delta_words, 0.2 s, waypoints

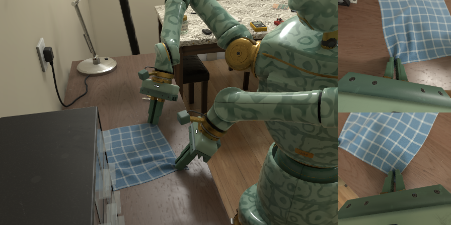R -72 571 841, -24 87 -44, -88 0 48, 7. L 7 571 637, -57 82 0, 0 1 100, 7. Camera 1388, -2 54 84, 100 4 0

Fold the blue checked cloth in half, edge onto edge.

R down 3 near 1 tipaway 0 close 5 L left 1 down 4 away 1 tipright 1 close 5
